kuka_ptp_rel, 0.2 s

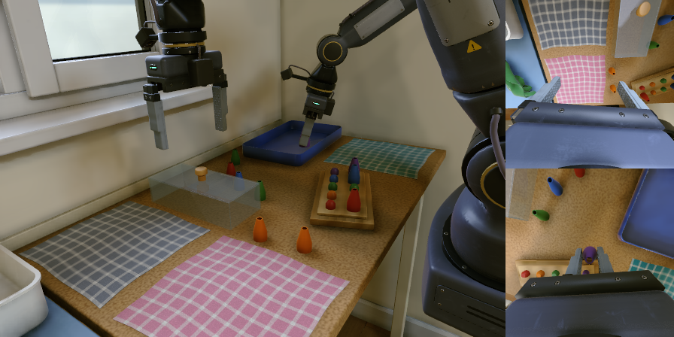R joints -10 42 8 92 -32 40 4, 545 -69 113, 22 14 -96, 54 -84 0, 27. L joints 5 22 -1 83 -20 74 -1, 486 323 236, 0 0 -100, 0 -100 0, 110. Torso joints 505. Base. Camera 24 669 397, 64 -67 -37, -73 -68 -4

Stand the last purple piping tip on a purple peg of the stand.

R: PTP_REL {A1 -1.29, A2 -5.00, A3 -2.18, A4 8.83, A5 -1.06, A6 -3.81, A7 4.43}
R: GRIP(23.6)
